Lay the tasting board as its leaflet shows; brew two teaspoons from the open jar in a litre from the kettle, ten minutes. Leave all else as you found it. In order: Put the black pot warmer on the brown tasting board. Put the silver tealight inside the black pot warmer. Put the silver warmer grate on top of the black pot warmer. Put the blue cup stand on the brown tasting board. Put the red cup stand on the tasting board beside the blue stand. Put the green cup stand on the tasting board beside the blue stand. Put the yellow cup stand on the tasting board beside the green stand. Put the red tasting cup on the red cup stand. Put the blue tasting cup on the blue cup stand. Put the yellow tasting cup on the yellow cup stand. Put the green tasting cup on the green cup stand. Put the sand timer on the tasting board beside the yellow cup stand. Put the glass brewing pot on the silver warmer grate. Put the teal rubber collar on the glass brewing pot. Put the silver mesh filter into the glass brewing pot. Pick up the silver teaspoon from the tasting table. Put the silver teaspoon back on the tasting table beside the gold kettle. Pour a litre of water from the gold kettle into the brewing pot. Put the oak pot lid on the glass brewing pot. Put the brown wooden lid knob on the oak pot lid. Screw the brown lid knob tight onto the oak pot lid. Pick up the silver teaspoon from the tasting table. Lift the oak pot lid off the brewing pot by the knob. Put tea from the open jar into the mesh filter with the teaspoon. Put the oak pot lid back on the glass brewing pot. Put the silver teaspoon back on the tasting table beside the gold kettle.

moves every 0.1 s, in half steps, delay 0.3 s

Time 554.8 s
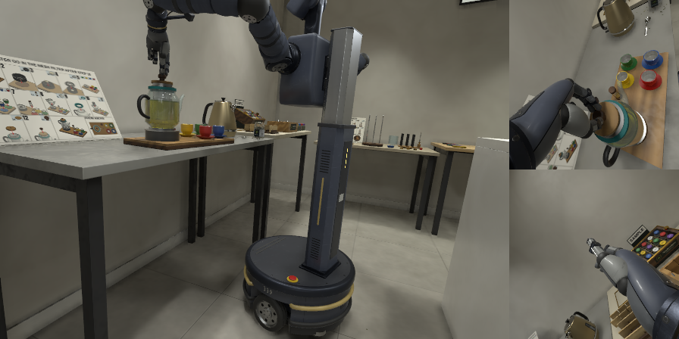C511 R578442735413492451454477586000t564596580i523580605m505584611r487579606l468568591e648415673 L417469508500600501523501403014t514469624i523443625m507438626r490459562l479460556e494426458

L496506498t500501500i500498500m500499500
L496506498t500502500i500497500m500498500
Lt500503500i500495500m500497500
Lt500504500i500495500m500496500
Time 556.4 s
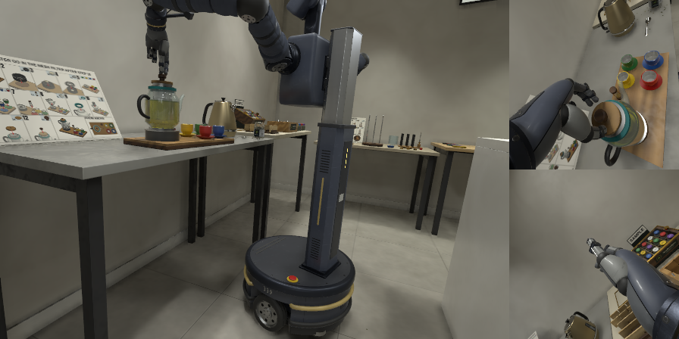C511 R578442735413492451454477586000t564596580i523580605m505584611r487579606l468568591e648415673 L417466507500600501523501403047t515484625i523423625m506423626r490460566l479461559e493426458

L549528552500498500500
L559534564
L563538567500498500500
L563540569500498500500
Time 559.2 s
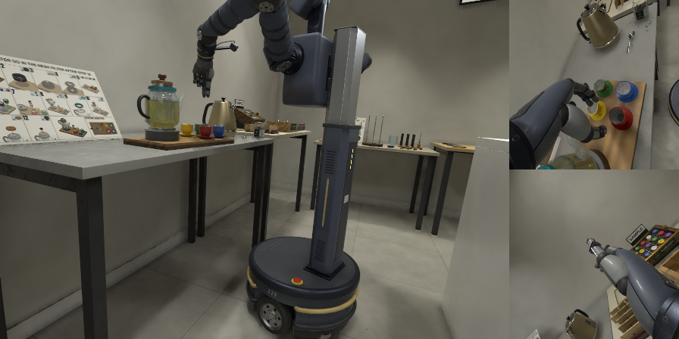C511 R586442729413492451454478586000t564596580i523580605m505584611r487579606l468568591e656415666 L455483536500600499526499404047t515484625i523423625m506423626r490460566l479461559e509420451

B469500501
B485500500
hold
hold
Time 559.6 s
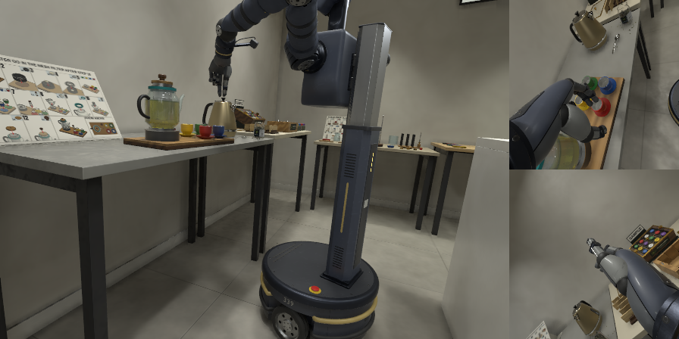C511 R602441716413491451454477586000t564596580i523580605m505584611r487579606l468568591e671415654 L471482522499600500527500404047t515484625i523423625m506423626r490460566l479461559e524420439

hold
hold
hold
hold
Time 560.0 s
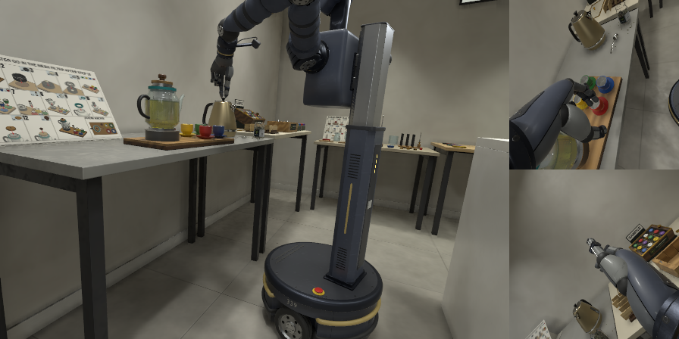C511 R601442716413492451454478586000t564596580i523580605m505584611r487579606l468568591e671415654 L471482523500600500527500404047t515484625i523423625m506423626r490460566l479461559e524420438

hold
hold
R498500501
R495500503504504500500
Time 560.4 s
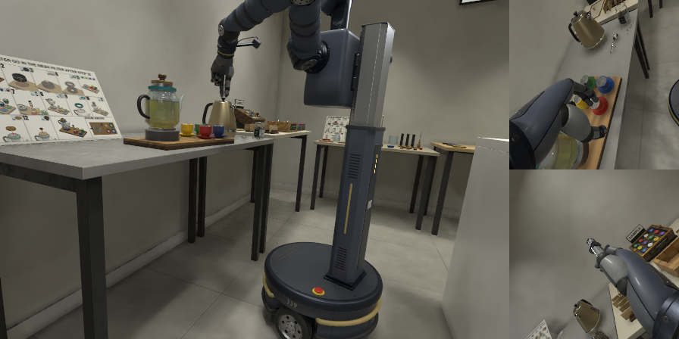C511 R602442716413492451454477586000t564596580i523580605m505584611r487579606l468568591e671415654 L471482522500600500527500404047t515484625i523423625m506423626r490460566l479461559e524420438

R489500509509510499500
R481500514512514500500
R474502519515518498500
R468502525517522494500
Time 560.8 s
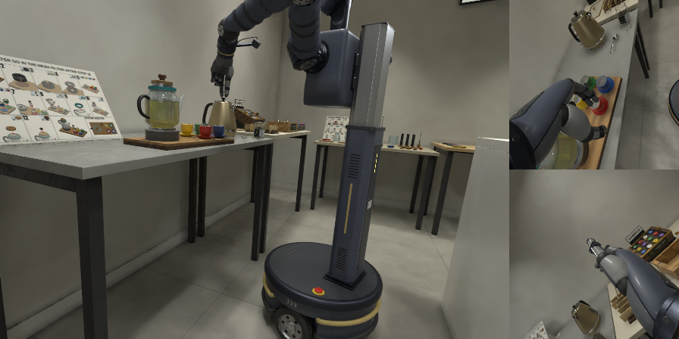C511 R601442717412493453456475586000t564596580i523580605m505584611r487579606l468568591e671415654 L471482523500600500526500404047t515484625i523423625m506423626r490460566l479461559e524420438

R463504528521526492500e498500501
R460508530523530488500e498500501
R457512529523532483500e501504502
R455514526522530479500e503504501
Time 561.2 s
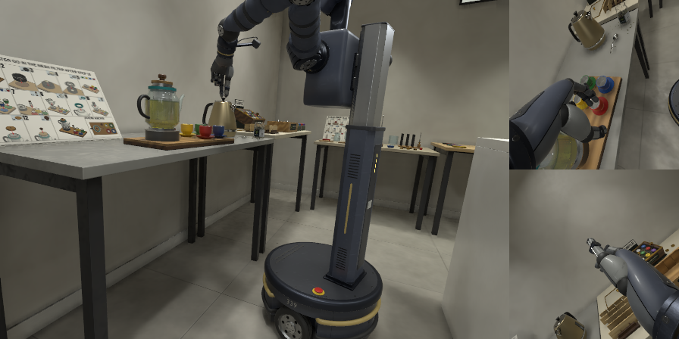C511 R593443723405502469470464588000t564596580i523580605m505584611r487579606l468568591e672416654 L471482523500600500526500404047t515484625i523423625m506423626r490460566l479461559e524420438

R453520523521530473500e501504502
R451528516521528466500e500502500
R451536505519522459500
R454540494516516454500
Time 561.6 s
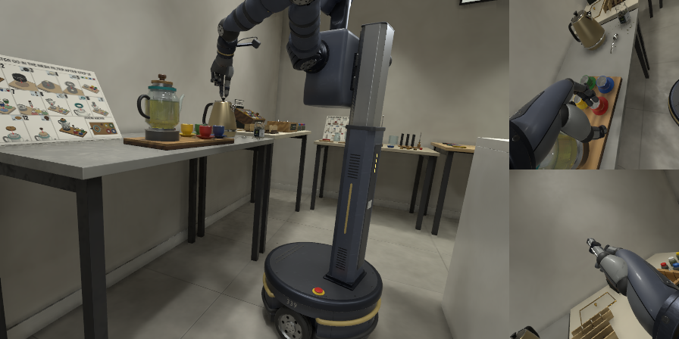C511 R584446729402518490482454587000t564596580i523580605m505584611r487579606l468568591e672417654 L471482523500600500527500404047t515484625i523423625m506423626r490460566l479461559e524420438

R455544481514508451500
R460550466514500447500
R465550451514490444500e502500499
R468550438511482443500e498498501
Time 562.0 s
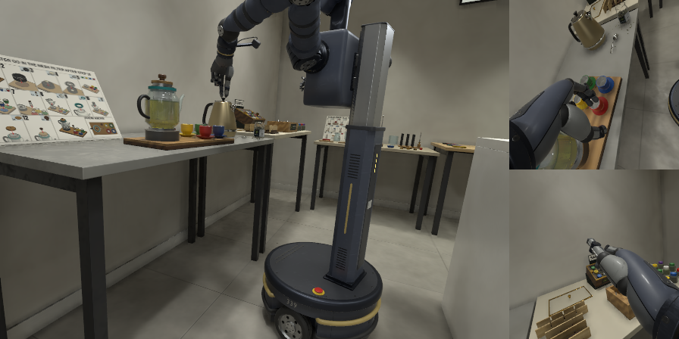C511 R574456730412548508479448583000t564596580i523580605m505584611r487579606l468568591e672418654 L471482523500600500526500404047t515484625i523423625m506423626r490460566l479461559e524420438

R475550426511474443500e501504502
R483542416511466446500e501506502
R490540409509460450500
R497534409509458454500
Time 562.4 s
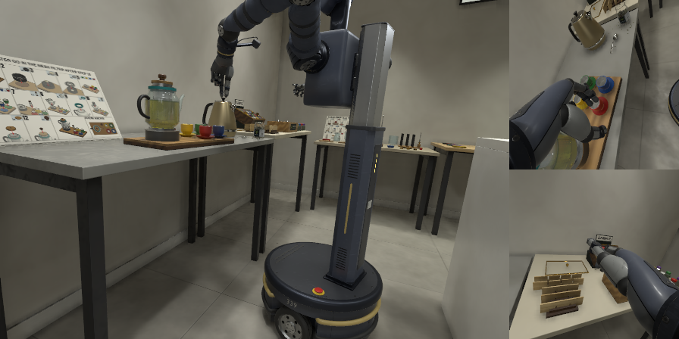C511 R567468719439579507451455575000t564596580i523580605m505584611r487579606l468568591e672419655 L471482523500600500527500404047t515484625i523423625m506423626r490460566l479461559e524420438

R504528412509456459500
R508522419507454462500
R512516426504456469500
R514512437504460476500
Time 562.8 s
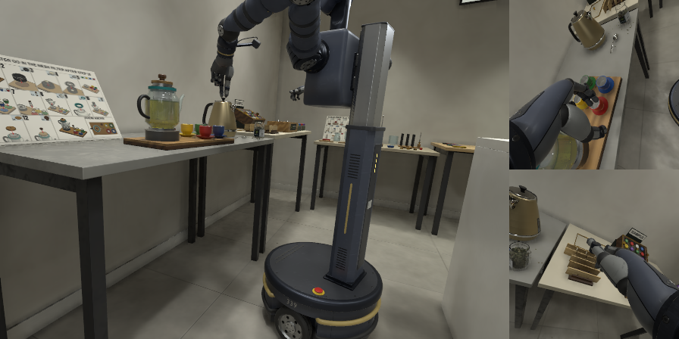C511 R568478696474597500415477548000t564596580i523580605m505584611r487579606l468568591e673420655 L471482523500600500527500404047t515484625i523423625m506423626r490460566l479461559e524420438

R515508448504466481500
R512506459502472485500
R510504470501480487500
R505502482500488493500
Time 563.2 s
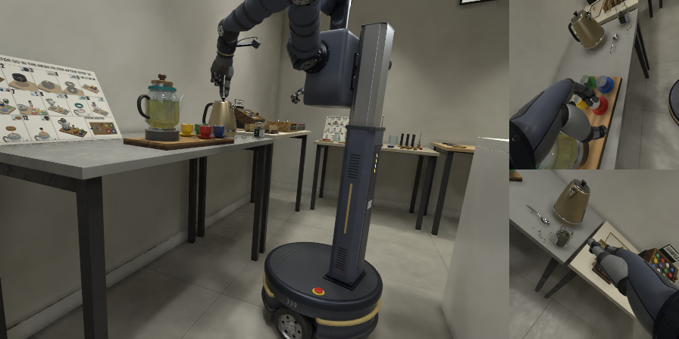C511 R571481682494600500402494519000t564596580i523580605m505584611r487579606l468568591e673421655 L471482523500600500526500404047t515484625i523423625m506423626r490460566l479461559e524420438

R503500493
hold
hold
hold
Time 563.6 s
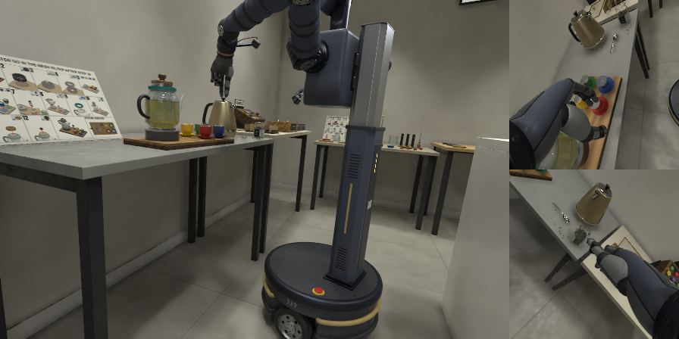C511 R573481677500600500400500508000t564596580i523580605m505584611r487579606l468568591e673422655 L471482523500600500526500404047t515484625i523423625m506423626r490460566l479461559e524420438

Rt505494503i500502504m500498499
Rt512470519i498509514m500488496r500492497l501498499
Rt501439537i495518518m500469482r501477489l503489495
Rt467416540i493518513m501465471r502467473l507476483
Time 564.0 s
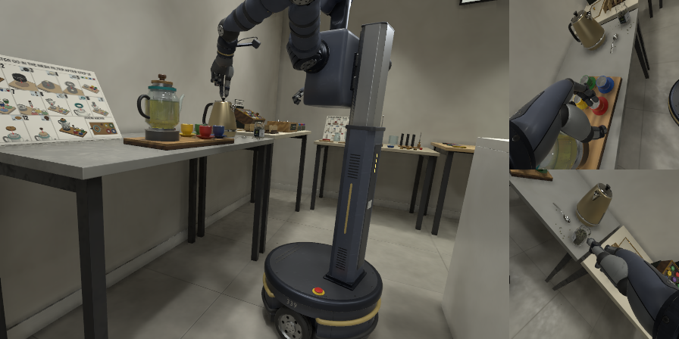C511 R573481677500600500400500508000t565596580i523580605m505584611r487579606l468568591e673421655 L471482523500600500526500404047t515484625i523423625m506423626r490460566l479461559e524420438

Rt445422525i494514504m503475471r503471469l508475476
Rt454449507i497507500m502490484r502486477l509485477
Rt476475497m500498493r501496489l506495487
Rt489491497m500499496r500499494l502498493
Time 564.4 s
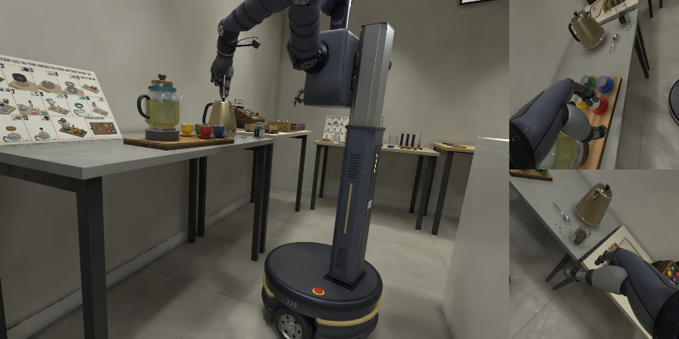C511 R573481677500600500400500509048t544512626i516603624m506547583r489545581l473545575e673422655 L471482523500600500527500404047t515484625i523423625m506423626r490460566l479461559e524420438

Rt493497499i500499500r500499495l501499496
R491506494r500499497
R478512488t498505502i500498501
R460526478i500496501
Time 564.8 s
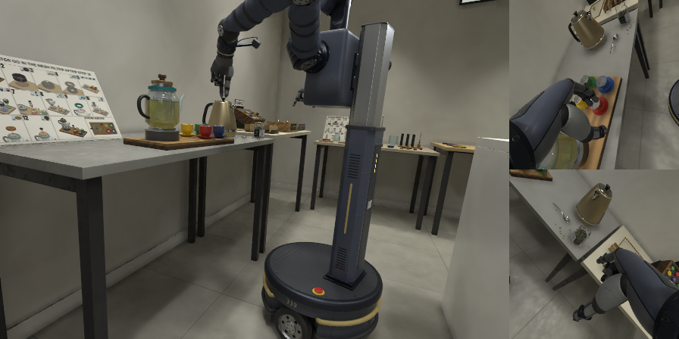C511 R573481677500600500400500509072t518488623i515606624m506545575r490541568l478539561e673422655 L471482523500600500527500404047t515484625i523423625m506423626r490460566l479461559e524420438

R441538466t500501501i500493502
R429544459t500506500i500491501
R427546459t500508500i500491500
R425546460t500512501i500496500
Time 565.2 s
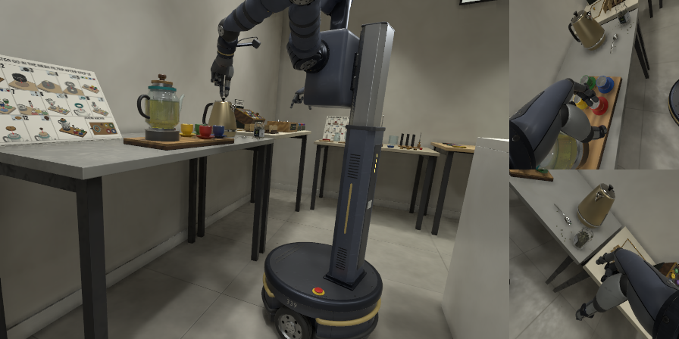C511 R567486674500600500400500509066t515492624i515602625m506544574r490540566l478539559e670425660 L471482522500600500527500404047t515484625i523423625m506423626r490460566l479461559e524420438

R426546457i500495498
R425546455t500504497i500495495
R425548455t500506492i500493492
R425548455t500510485i501490484
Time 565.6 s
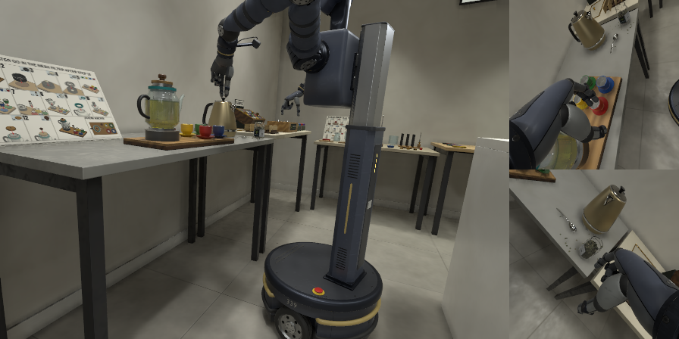C511 R551496664500600499400500509051t515502625i515593625m506544574r490540566l478539559e656449673 L471482523500600500527500404047t515484625i523423625m506423626r490460566l479461559e524420438

R426546457t501514490i500492497r500500499
R426546457t500499499i500500498r500500499e413564493
R426548457t500503495i500495495r500501500
R427548456t500506493i501492493
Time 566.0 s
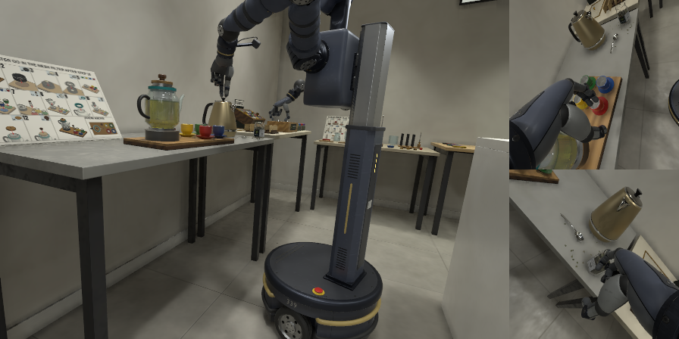C511 R534506654500600499400500509035t515512614i516580612m506544574r490540566l478539559e636473676 L471482523500600500527500404047t515484625i523423625m506423626r490460566l479461559e524420438

R427548456t501508493i501491495
R431550458t501507497i501491499
R436550462t502510499i501494500r500499500
R452542473501500502500i501495500
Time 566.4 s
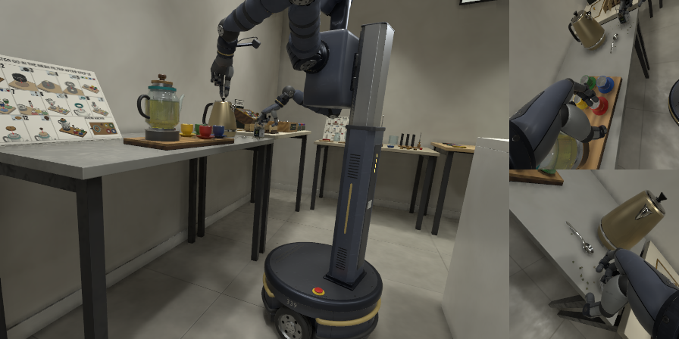C511 R515518644501600500400501509023t516520608i516572608m506544574r490541566l478539559e612489671 L471482523500600500527500404047t515484625i523423625m506423626r490460566l479461559e524420438

R473530484t501506500i501495500
R489518493t500500499i501495498m500500499r500500499
Rt500505496i502488494m500500497r500500497l501501498
R500500500t499500500i500499500m500499500r500501500l501500500
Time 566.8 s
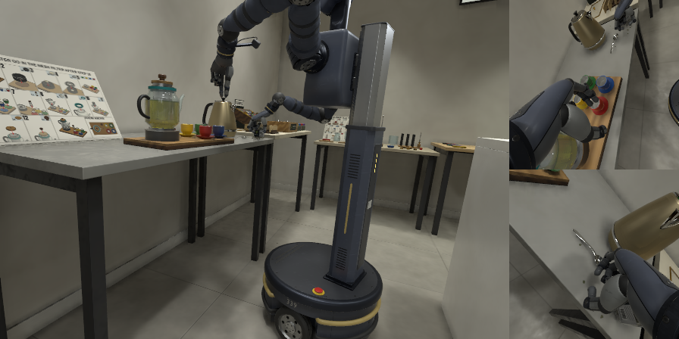C511 R505527638500600500400500509011t518529607i518566608m506544574r490540566l478539559e603495666 L471482522500600500527500404047t515484625i523423625m506423626r490460566l479461559e524420438

Rt500502499i500498500
Rt500499502i499505503m500500502r500500502
R500502500l500500501
R500508500
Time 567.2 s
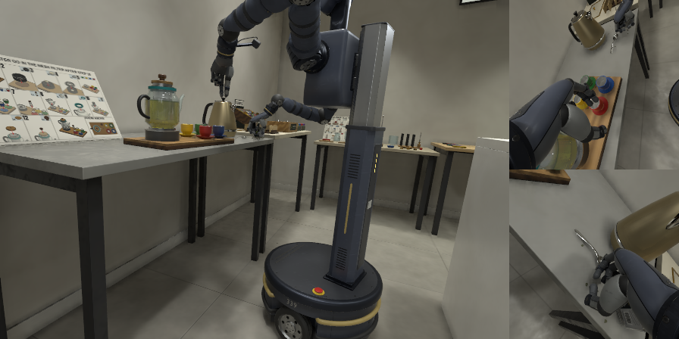C511 R504528637500600500400500509004t517532605i519559606m506543573r490540565l479539559e602496665 L471482523500600500527500404047t515484625i523423625m506423626r490460566l479461559e524420438

R498516501
R498524501
R498522501
R500516500
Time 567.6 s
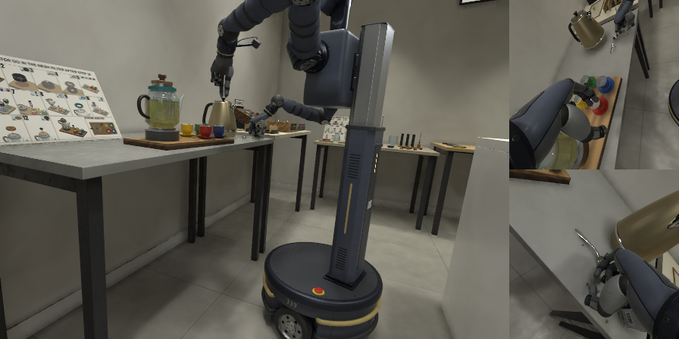C511 R504530637500600500400500509006t518531606i518562608m506544574r490540566l479539560e602497665 L471482523500600500527500404047t515484625i523423625m506423626r490460566l479461559e524420438

R500512500
R500508500
hold
hold
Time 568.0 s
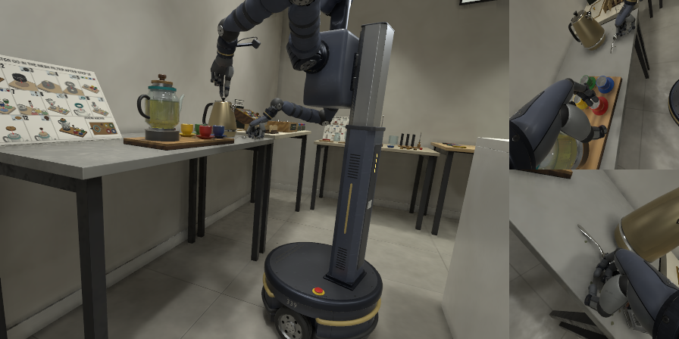C511 R504534637500600500400500509006t518531606i518562608m506544574r490540566l479539560e603498664 L471482523500600500526500404047t515484625i523423625m506423626r490460566l479461559e524420438

R500500500
R500502500
R500504500
R500504500
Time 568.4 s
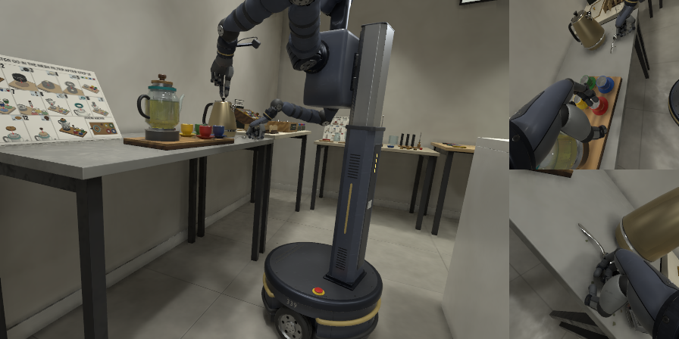C511 R504535637500600500400500509006t518531606i518562608m506544574r490540566l479539560e603498664 L471482523500600500526500404047t515484625i523423625m506423626r490460566l479461559e524420438

R500504500t500503500i500498500
Rt500505500i500496501
hold
Ri501495500
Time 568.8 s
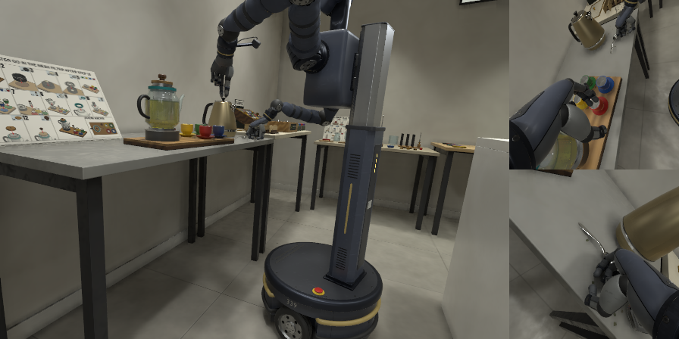C511 R504535637500600500400500509005t518532606i518562607m506544574r490540566l479539560e603498663 L471482523500600500526500404047t515484625i523423625m506423626r490460566l479461559e524420438

Ri501495500
Rt500501500i501495500
Rt500497500i500496500
Ri500496500
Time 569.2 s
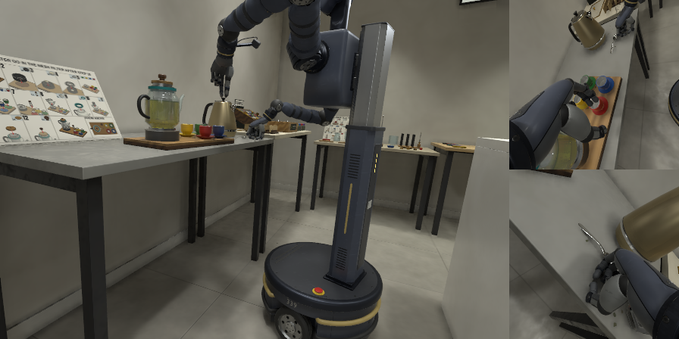C511 R504535637500600500400500509000t518537606i519556607m506544574r490540566l479539560e603498663 L471482522500600500527500404047t515484625i523423625m506423626r490460566l479461559e524420438

R503504501i500496500
hold
Ri501496499
Rt500503499i500499499m500500499r500500499l500500499
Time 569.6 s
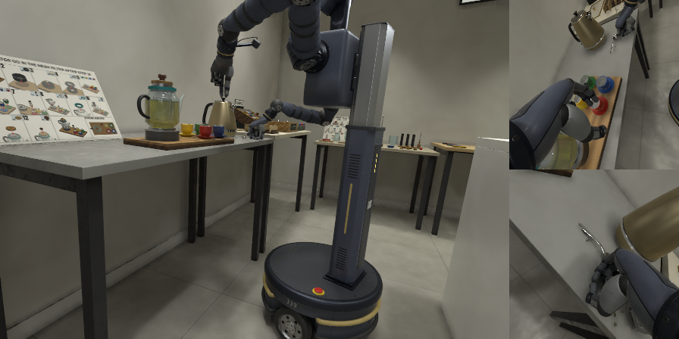C511 R504535637500600500400500509000t518534606i519552607m506544574r490540566l479539560e603498663 L471482522500600500527500404047t515484625i523423625m506423626r490460566l479461559e524420438

R500506500t500505499i500498499m500500497r500500497l500500497
R500504500t500505499i500498499
Rt500504499m500500497r500500497l501500497
R500504500m500500497r500500497l501501498
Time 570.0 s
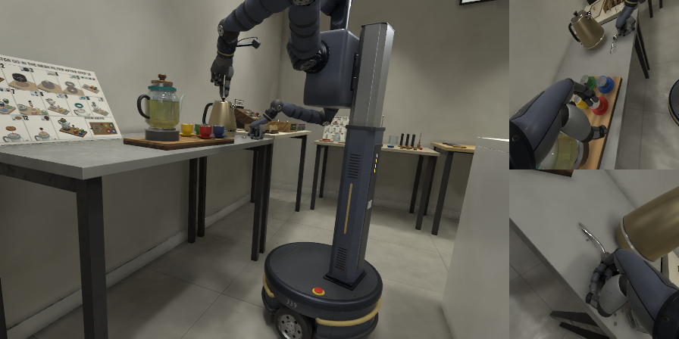C511 R504536637500600500400500509000t518536605i520548606m506544573r490540565l479539559e603498663 L471482522500600500526500404047t515484625i523423625m506423626r490460566l479461559e524420438

Rt501504499m500500497r500500497l501501498
Rm500500497r500500497l500500498
Ri501497499m500500497r500500497l500500498
R500506500m500500497r500501498l500501498
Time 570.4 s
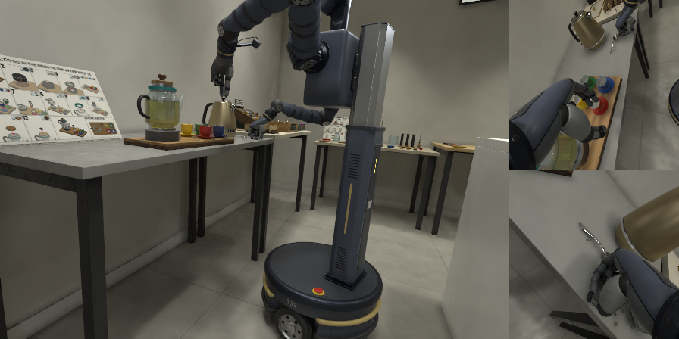C511 R504536637500600500400500509000t517537605i520548606m507544570r490540562l479540556e603498663 L471482522500600500526500404047t515484625i523423625m506423626r490460566l479461559e524420438

Rm500500497
Rm500501498r500501499l500501499
Rr499501499
hold
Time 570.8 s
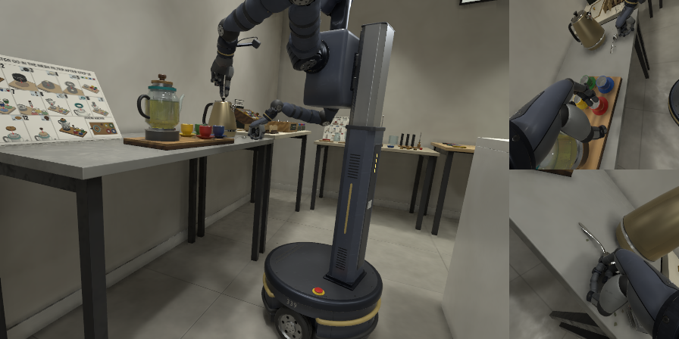C511 R504536637500600500400500509000t518538605i521548606m507544566r490541559l479541553e603498663 L471482522500600500526500404047t515484625i523423625m506423626r490460566l479461559e524420438

Rr500501499
Rr500501499
Ri499499499
hold
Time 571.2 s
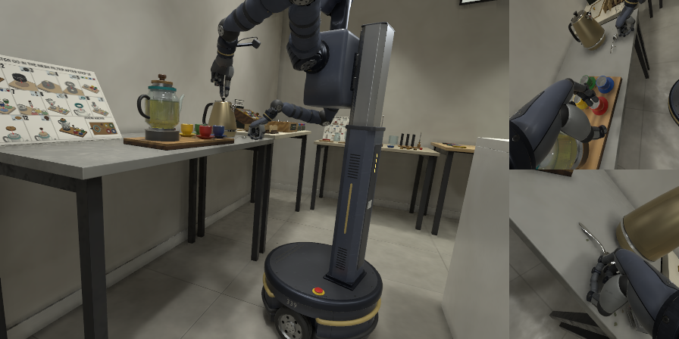C511 R504536637500600500400500509000t518538605i521548606m507545564r490541558l478541552e603498663 L471482522500600500527500404047t515484625i523423625m506423626r490460566l479461559e524420438

hold
R500502500
R501502502
R501500502
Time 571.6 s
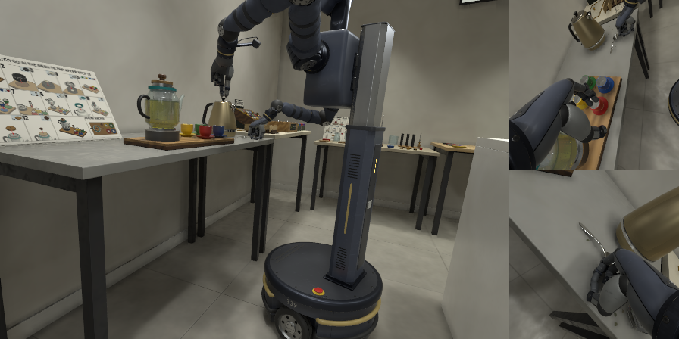C511 R504536637500600500400500508000t517538605i520549606m507545564r490542557l478541552e603498663 L471482522500600500527500404047t515484625i523423625m506423626r490460566l479461559e524420438

R501494502
R500488500
R500482500
R500480500
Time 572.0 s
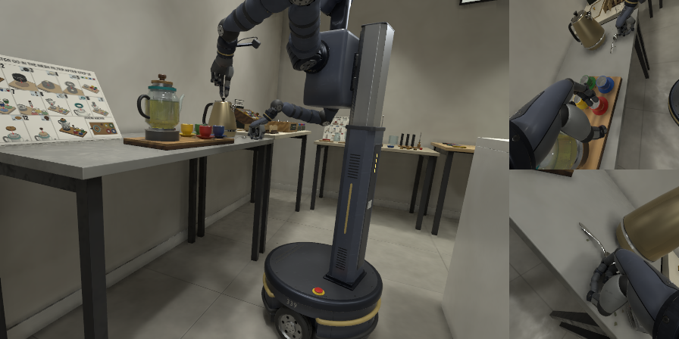C511 R504535637500600500400500508000t518538606i520549606m507545564r490542557l478541552e603498663 L471482523500600500527500404047t515484625i523423625m506423626r490460566l479461559e524420438

R500480500
R500486500
R498492501
hold
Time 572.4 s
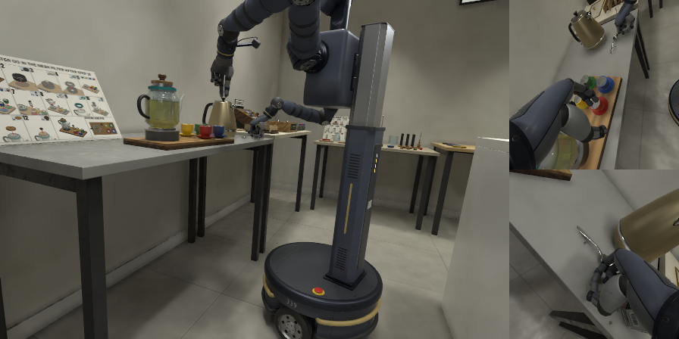C511 R504532637500600500400500509000t518538606i520549607m507545564r490542557l478541552e603497664 L471482523500600500527500404047t515484625i523423625m506423626r490460566l479461559e524420438

R500498500
hold
hold
R500500504500498500500
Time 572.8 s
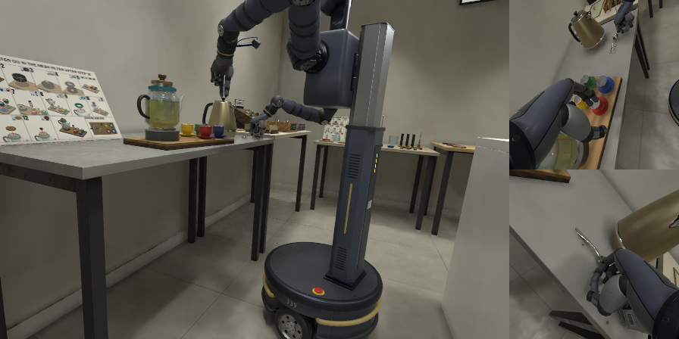C511 R504530637500600500400500509000t518538606i520549607m507545564r490542557l478541552e602497665 L471482523500600500527500404047t515484625i523423625m506423626r490460566l479461559e524420438

R503500508t500502499i500501500m500500502r500500502l501499501
R503500512500496500500t500496501i499509501m500499506r500497503l501498503
R503500517500494500500t500499500i499507501m500499504r500499505l501498506
R503504524500492500500t500491502i498514501m500499507r500499504
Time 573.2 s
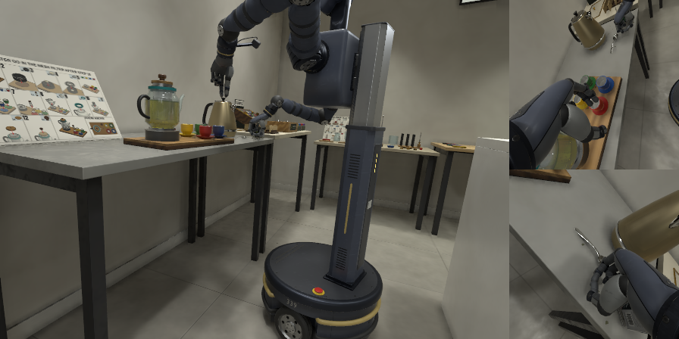C511 R504530638500600500400500508000t518538606i520549607m507545565r490542558l479541553e602496665 L471482523500600500527500404047t515484625i523423625m506423626r490460566l479461559e524420438

R503508524500490500500t500492500l500500504
R503512519500492500500r500500502l500500502
R503514512500496500500r500500502
R503514505t500499500r500500502
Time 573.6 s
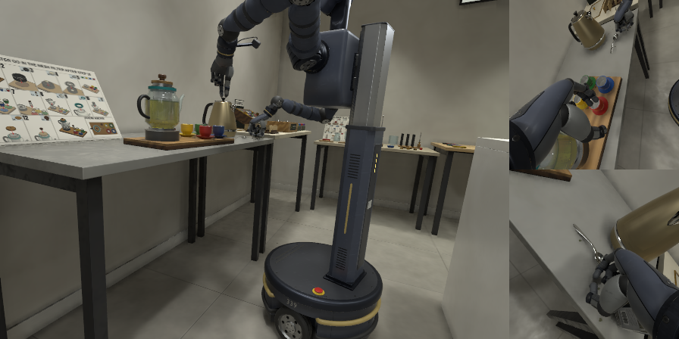C511 R505531642500600500400500503004t517533607i518561608m507543572r490540563l479539558e604495666 L471482523500600500527500404047t515484625i523423625m506423626r490460566l479461559e524420438

R501514502r500500502
R500512500
R500508500
hold
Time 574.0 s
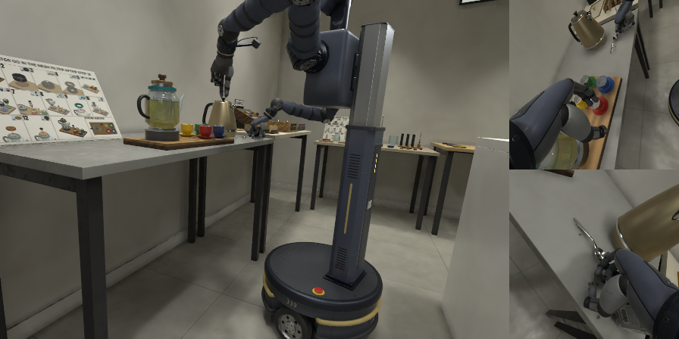C511 R505534644500600500400500500011t518528606i517566608m507543574r490540565l479539559e606494667 L471482523500600500527500404047t515484625i523423625m506423626r490460566l479461559e524420438

hold
hold
hold
hold
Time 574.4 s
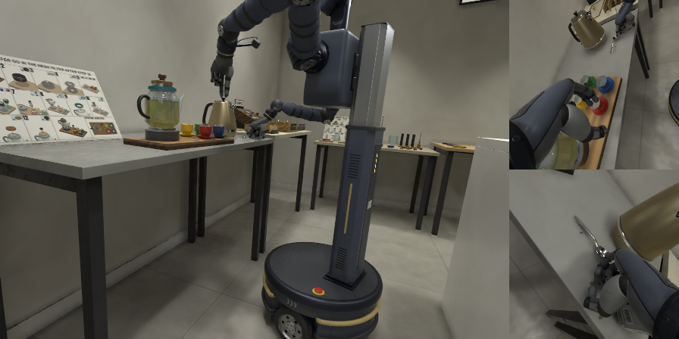C511 R505535644500600500400500500011t518528606i517566608m507543574r490540566l479539559e606495667 L471482523500600500527500404047t515484625i523423625m506423626r490460566l479461559e524420438

R500504500
R500506500
hold
R502504499
